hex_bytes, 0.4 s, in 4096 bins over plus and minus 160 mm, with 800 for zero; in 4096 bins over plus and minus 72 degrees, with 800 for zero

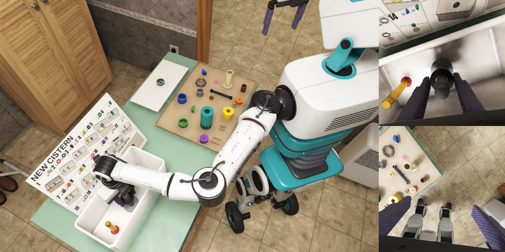R 381 660 938, 0 100 0, 95 0 30, 128. L -238 929 300, 1 100 0, 60 0 80, 48. Base. Camera 1849, 0 83 55, 100 0 0

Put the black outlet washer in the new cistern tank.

8008008008008008000007FC7F7A9C806807802B2D800800800
